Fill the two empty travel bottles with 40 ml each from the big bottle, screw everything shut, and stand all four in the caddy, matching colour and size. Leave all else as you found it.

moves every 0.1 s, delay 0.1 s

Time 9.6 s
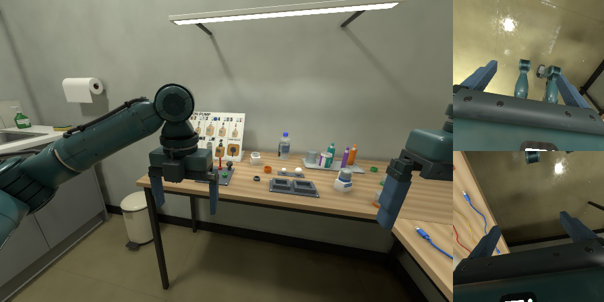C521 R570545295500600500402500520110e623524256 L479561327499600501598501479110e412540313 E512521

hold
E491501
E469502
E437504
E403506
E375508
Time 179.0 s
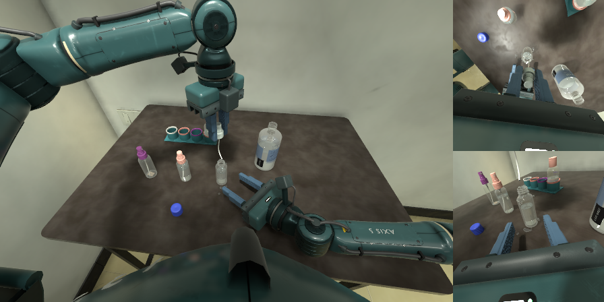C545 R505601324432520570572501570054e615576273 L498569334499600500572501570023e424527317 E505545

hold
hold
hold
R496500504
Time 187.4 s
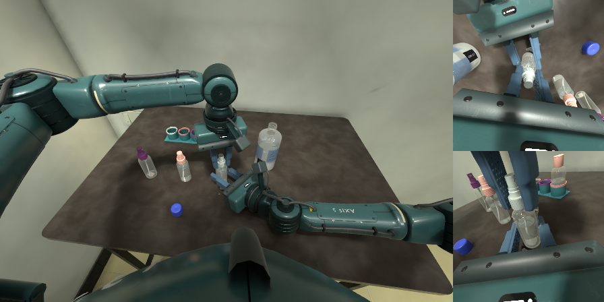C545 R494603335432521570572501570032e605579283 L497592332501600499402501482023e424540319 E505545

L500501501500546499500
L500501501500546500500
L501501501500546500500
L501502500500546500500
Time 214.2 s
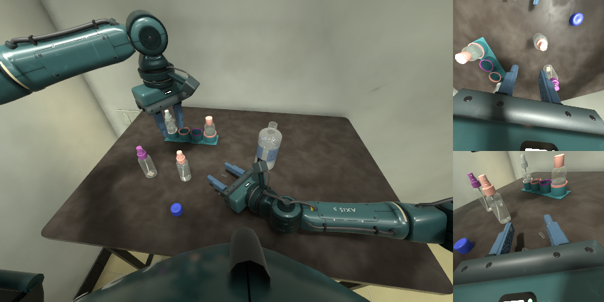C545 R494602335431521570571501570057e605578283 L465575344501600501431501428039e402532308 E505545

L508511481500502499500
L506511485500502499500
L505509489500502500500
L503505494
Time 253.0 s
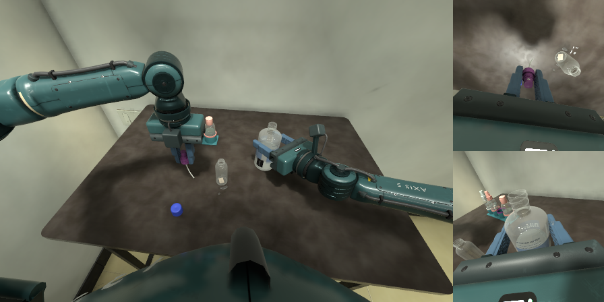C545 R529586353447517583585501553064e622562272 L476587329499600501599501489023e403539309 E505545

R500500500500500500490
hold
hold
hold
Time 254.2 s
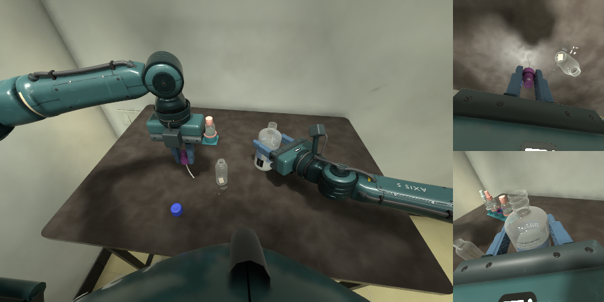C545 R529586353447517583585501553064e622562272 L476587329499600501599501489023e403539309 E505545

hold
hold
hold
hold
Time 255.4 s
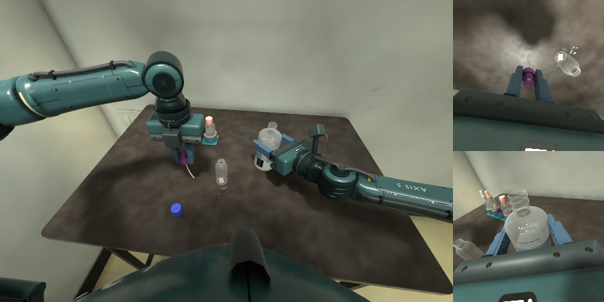C545 R529586353447517583585501553064e622562272 L476587329499600501599501489023e403539309 E505545

hold
hold
hold
hold
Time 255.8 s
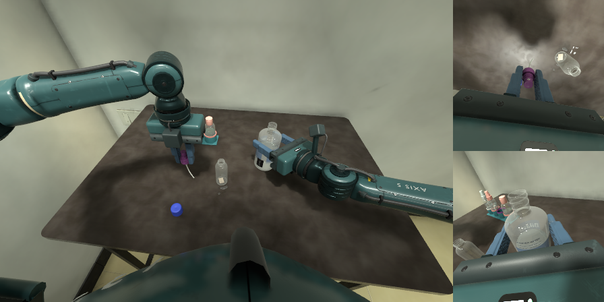C545 R529586353447517583585501553064e622562272 L476587329499600501599501489023e403539309 E505545

hold
hold
hold
hold
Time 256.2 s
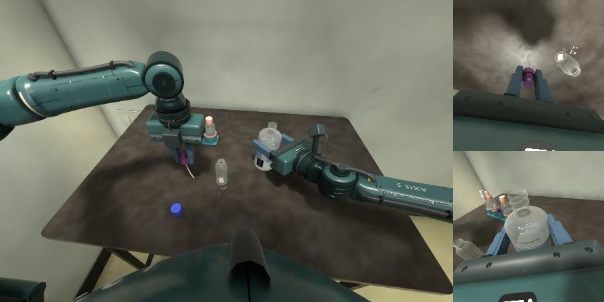C545 R529586353447517583585501553064e622562272 L476587329499600501599501489023e403539309 E505545

hold
hold
R500499500
R500498499
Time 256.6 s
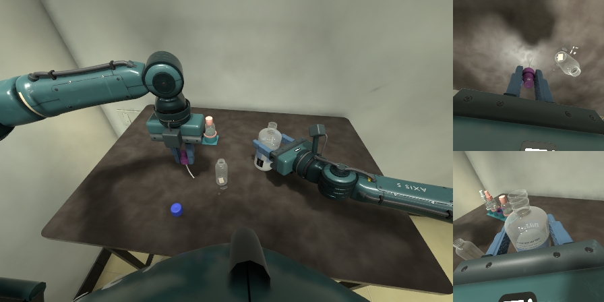C545 R529586353447517583585501553064e622562272 L476587329499600501599501489023e403539309 E505545

R500497499
R500495500
R501495501501500499500
R501495501501500498500
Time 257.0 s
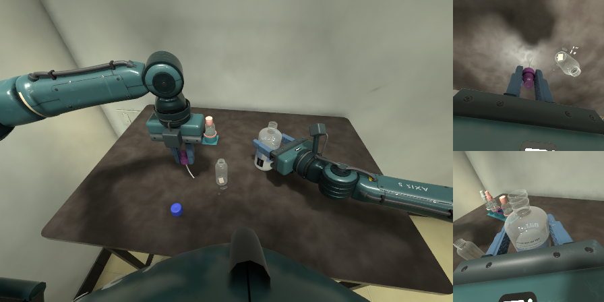C545 R529585353447517583585501553064e623562272 L476587329499600501599501489023e403539309 E505545

R501496500502499498500
R500495499502499497500
R500495500503499496500
R499494501503499496500
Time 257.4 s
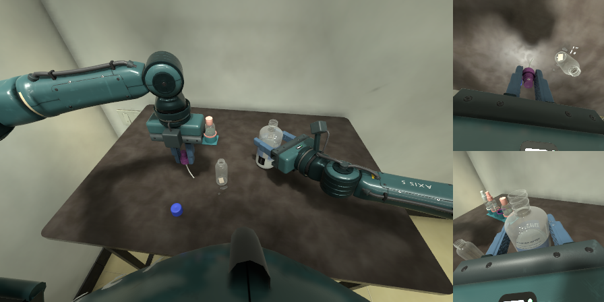C545 R529584353447517583584497554064e623560272 L476587329499600501599501489023e403539309 E505545

R499495501503499496500
R499494500503499495500
R498495499504499494500
R498496499504499494500
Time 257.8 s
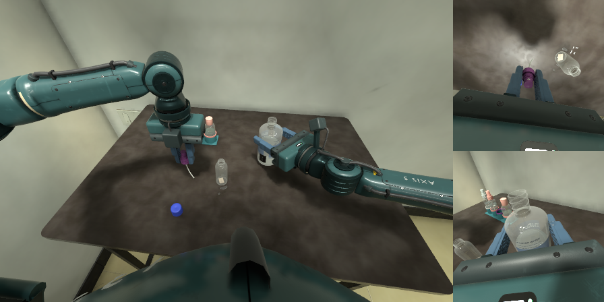C545 R528582353447517583583489555064e623558273 L476587329499600501599501489023e403539309 E505545

R497496500504499494500
R497495500505499494500
R496496500505499493500
R495497499505499493500
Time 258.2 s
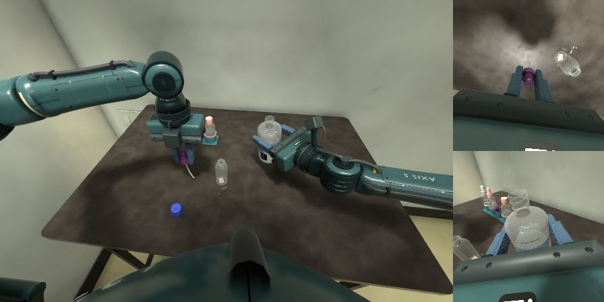C545 R527580353448517584581478555064e623556274 L476587329499600501599501489023e403539309 E505545

R494497499505498493500
R494497499506498493500
R494498499506498492500
R493498499506499492500
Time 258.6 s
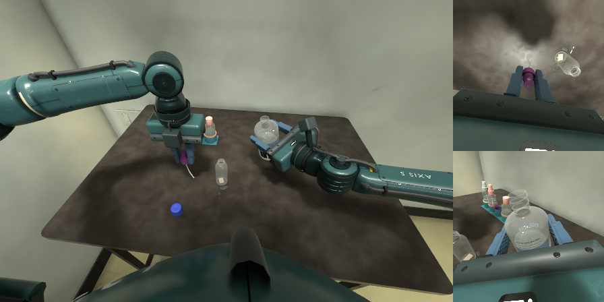C545 R525579352447516584577466555064e622555276 L476587329499600501599501489023e403539309 E505545

R493498499506499492500
R492499498506498491500
R492500498507498491500
R492500498507498491500
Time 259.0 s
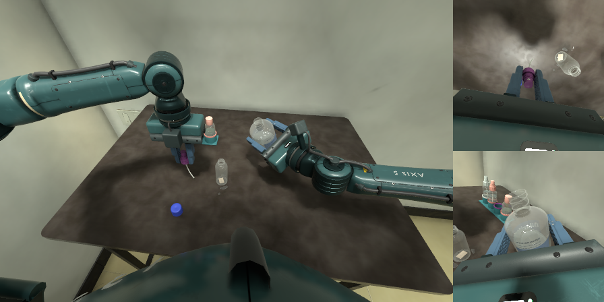C545 R522579352448515584570452553064e620554279 L476587329499600501599501489023e403539309 E505545

R492501498507499492500
R492500498507499492500
R491502497507498491500
R491502497507498491500
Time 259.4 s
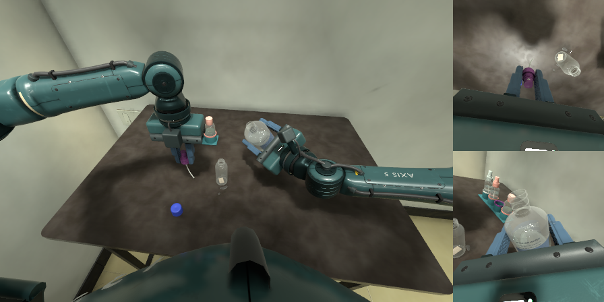C545 R518579351447513584563439549064e617554282 L476587329499600501599501489023e403539309 E505545

R491502498507498491500
R491502498507498491500
R492503498507498492500
R492503498507499492500e493499508
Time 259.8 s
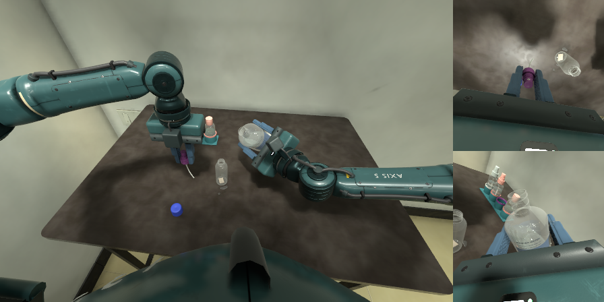C545 R515581350447511584553427543064e615554285 L476587329499600501599501489023e403539309 E505545

R493504497507499492500e492498508
R492503497507498492500
R493503497506498492500
R494503498506499493500
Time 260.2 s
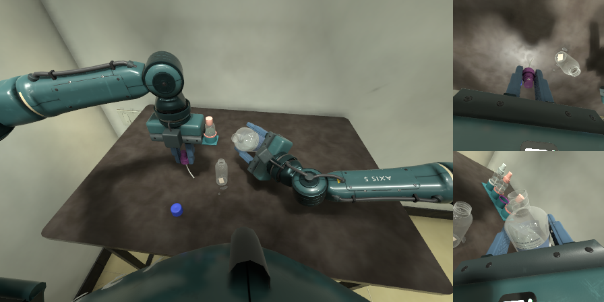C545 R511583349446509584543417537064e612554288 L476587329499600501599501489023e403539309 E505545

R494503497507499493500
R494504497507499493500
R494503497506498493500
R495503497505498494500
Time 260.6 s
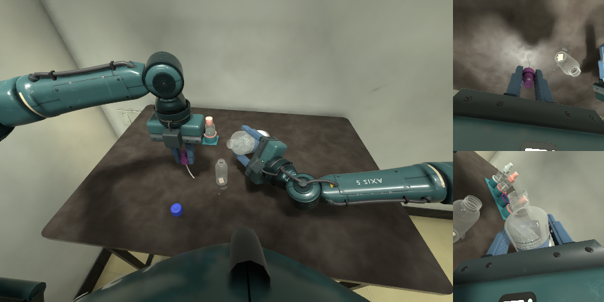C545 R509585348445507584533410529064e609555290 L476587329499600501599501489023e403539309 E505545

R495502498505499494500
R495502498505499495500
R495502498505499495500
R497502498505499495500
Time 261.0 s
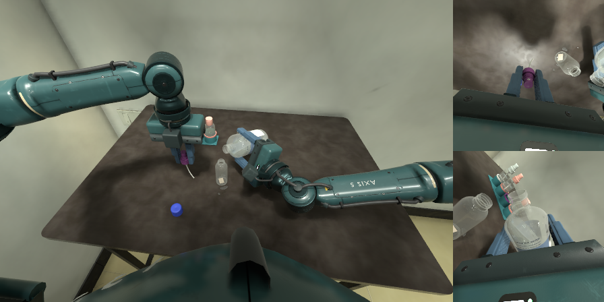C545 R506586347444506583525406523064e607555292 L476587329499600501599501489023e403539309 E505545

R497502499505499495500
R497502499504499496500
R498501499503500497500
R498501499503500497500
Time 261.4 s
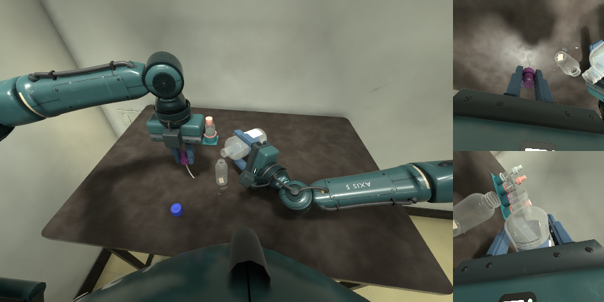C545 R505587346443504582519403518064e606556293 L476587329499600501599501489023e403539309 E505545

R498501499503499497500
R499501499502499498500
hold
R500500500501500499500
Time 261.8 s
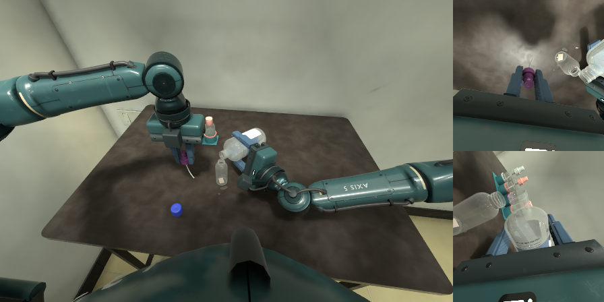C545 R504588346443503582515402514064e605556293 L476587329499600501599501489023e403539309 E505545

hold
hold
hold
hold
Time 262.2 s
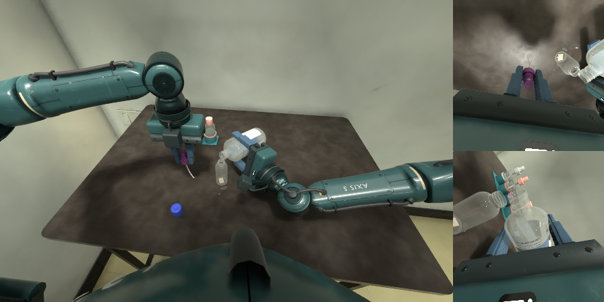C545 R504588346443503582514402514064e605556293 L476587329499600501599501489023e403539309 E505545

hold
hold
hold
R499499500501500499500
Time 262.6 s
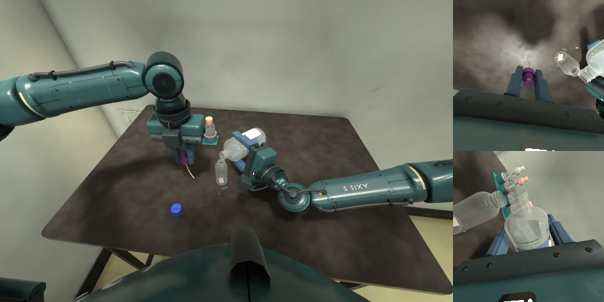C545 R504588346443503582514402514064e605556293 L476587329499600501599501489023e403539309 E505545

hold
R499499500502500499500
R500499500502500498500
hold
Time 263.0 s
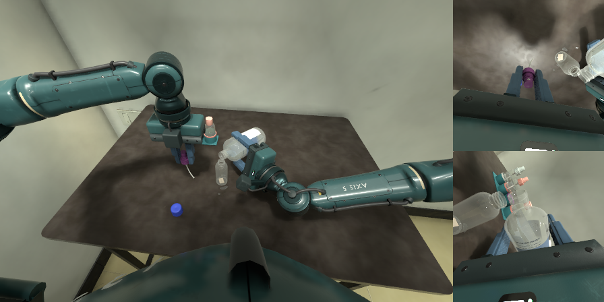C545 R504588346443503582514402513064e605556294 L476587329499600501599501489023e403539309 E505545

R501499500501500499500
R501499500502500499500
R501499501502500498500
hold
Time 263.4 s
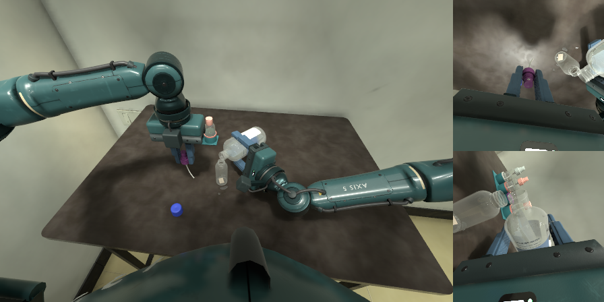C545 R504588346443502582512401511064e605556294 L476587329499600501599501489023e403539309 E505545

R500499501501500499500
hold
R500500500501500499500
hold
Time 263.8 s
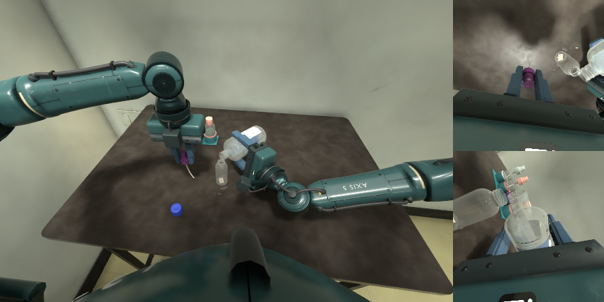C545 R504588346443502582510401510064e605555294 L476587329499600501599501489023e403539309 E505545

R500499500
hold
hold
hold
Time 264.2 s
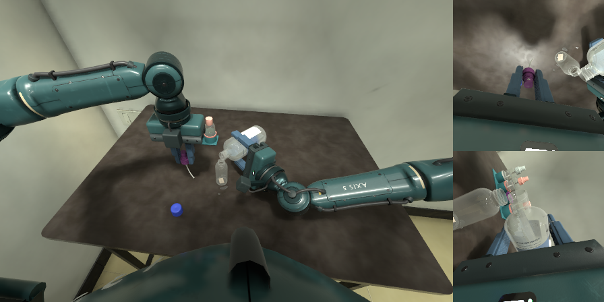C545 R504588346443502582509401509064e605555294 L476587329499600501599501489023e403539309 E505545

hold
hold
hold
hold
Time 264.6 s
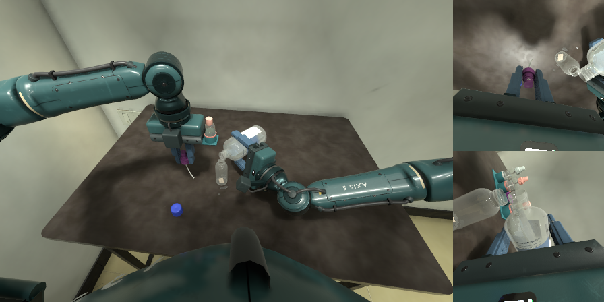C545 R504588346443502582510401509064e605555294 L476587329499600501599501489023e403539309 E505545

hold
hold
hold
hold
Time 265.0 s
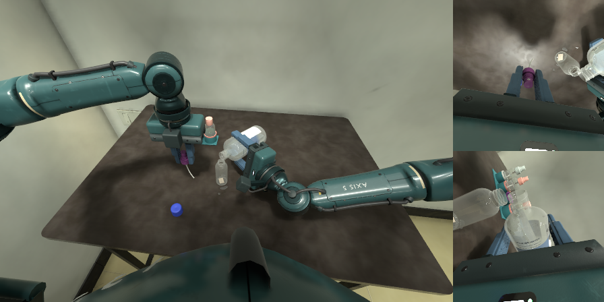C545 R504588346443502582510401509064e605555294 L476587329499600501599501489023e403539309 E505545

hold
hold
hold
R500500500
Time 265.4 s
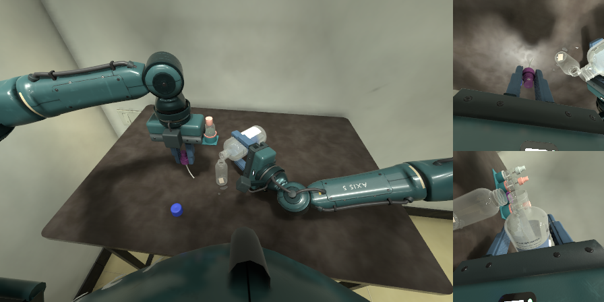C545 R504588346443502582510401509064e605555294 L476587329499600501599501489023e403539309 E505545

hold
hold
R500499499501500499500
hold
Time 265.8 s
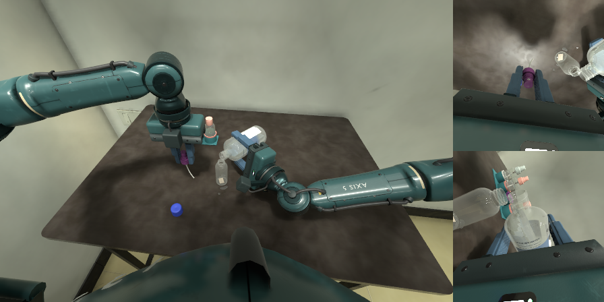C545 R504588346443502582510401509064e605555294 L476587329499600501599501489023e403539309 E505545

hold
hold
R500499500501500500500
hold
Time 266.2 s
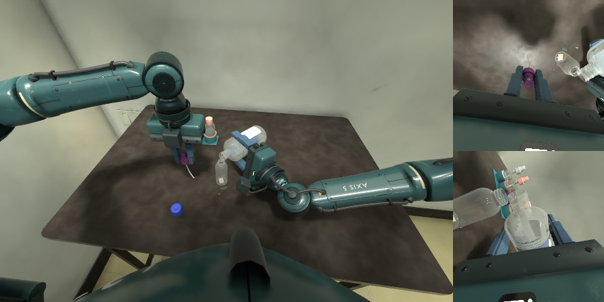C545 R504588346443502582509401509064e605555294 L476587329499600501599501489023e403539309 E505545

R500499500501500499500
R499499500
hold
hold
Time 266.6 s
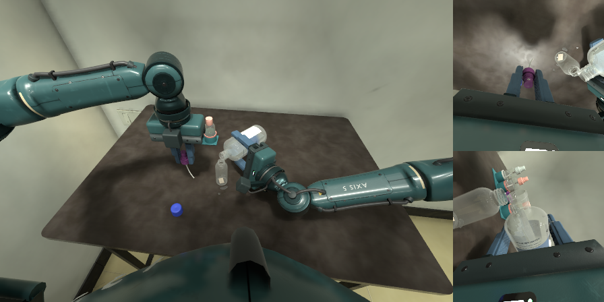C545 R504588346443502582508401508064e605555294 L476587329499600501599501489023e403539309 E505545

hold
hold
hold
hold
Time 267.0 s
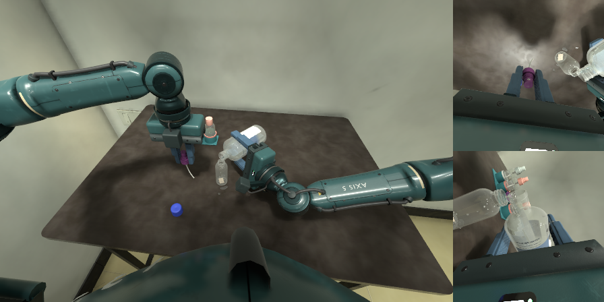C545 R504588346443502582508401508064e605555294 L476587329499600501599501489023e403539309 E505545

hold
hold
hold
hold
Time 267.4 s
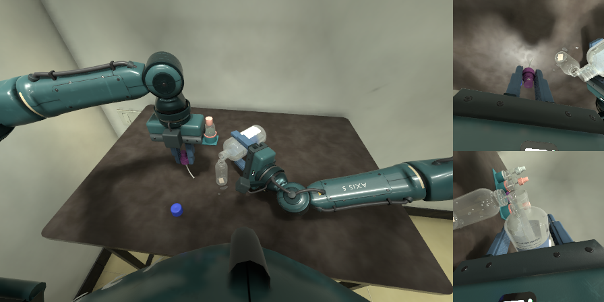C545 R504588346443502582508401508064e605555294 L476587329499600501599501489023e403539309 E505545

hold
hold
hold
hold
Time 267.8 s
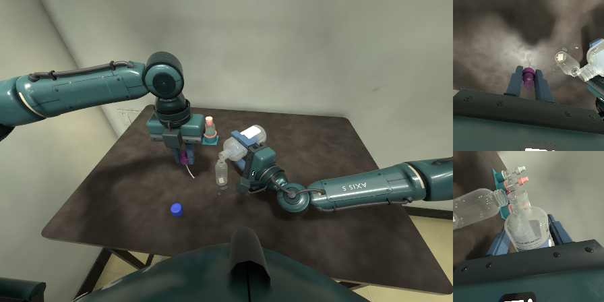C545 R504588346443502582508401508064e605555294 L476587329499600501599501489023e403539309 E505545

hold
hold
hold
hold
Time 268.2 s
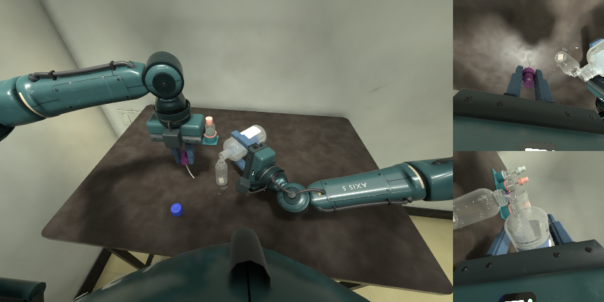C545 R504588346443502582508401508064e605555294 L476587329499600501599501489023e403539309 E505545

hold
hold
hold
hold
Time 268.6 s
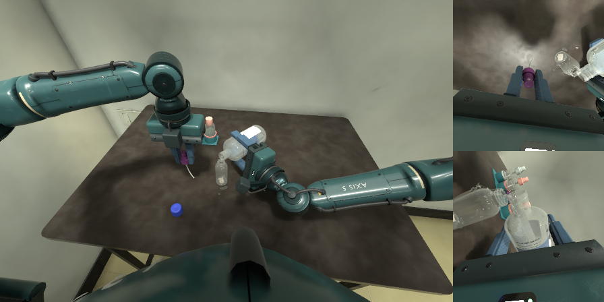C545 R504588346443502582508401508064e605555294 L476587329499600501599501489023e403539309 E505545

hold
hold
hold
hold
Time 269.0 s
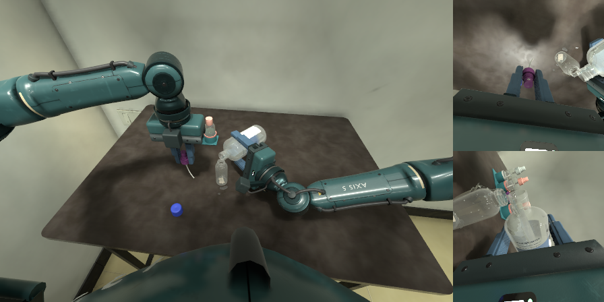C545 R504588346443502582508401508064e605555294 L476587329499600501599501489023e403539309 E505545

hold
hold
hold
hold
